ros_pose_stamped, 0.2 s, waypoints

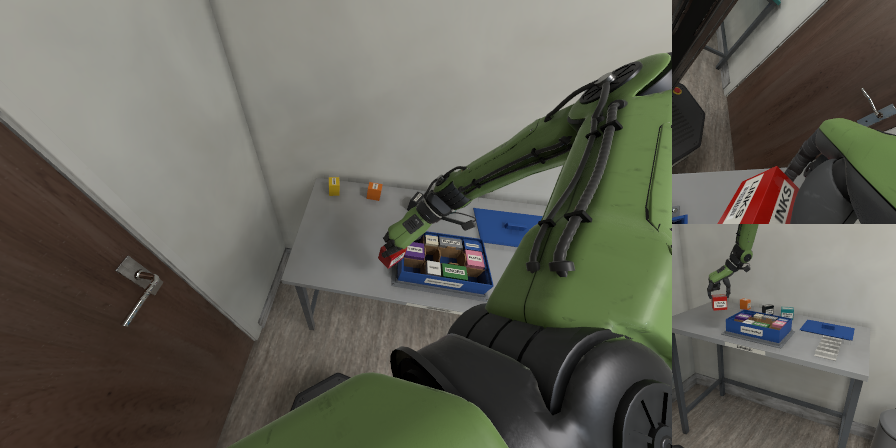R 379 -337 177, 26 5 -96, -20 98 0, 40, tips 15 8 125, 15 81 126, 6 44 67, -10 41 59. Base. Head -25 52. Camera 116 -34 758, 56 -26 -79, -42 -91 0
pose: {position: {x: 0.3791, y: -0.3373, z: 0.1766}, orientation: {x: -0.098, y: 0.986, z: 0.012, w: 0.133}}
gripper: {position: 0.0399}
thumb: {thumb_x: 0.0149, thumb_y: 0.0076, thumb_z: 0.1247}
index: {index_x: 0.0145, index_y: 0.0813, index_z: 0.1256}
middle: {middle_x: 0.0065, middle_y: 0.0437, middle_z: 0.0671}
ring: {ring_x: -0.0104, ring_y: 0.0415, ring_z: 0.0592}
base: {forward: 0.0000, left: 0.0000, turn_left: 0.000}
head: {pan: -0.438, tilt: 0.909}

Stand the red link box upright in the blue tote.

pose: {position: {x: 0.3796, y: -0.3359, z: 0.1772}, orientation: {x: -0.101, y: 0.986, z: 0.012, w: 0.130}}
gripper: {position: 0.0253}
thumb: {thumb_x: 0.0151, thumb_y: 0.0124, thumb_z: 0.1247}
index: {index_x: 0.0149, index_y: 0.0756, index_z: 0.1254}
middle: {middle_x: 0.0065, middle_y: 0.0437, middle_z: 0.0670}
ring: {ring_x: -0.0104, ring_y: 0.0415, ring_z: 0.0591}
base: {forward: -0.0145, left: 0.0007, turn_left: -0.094}
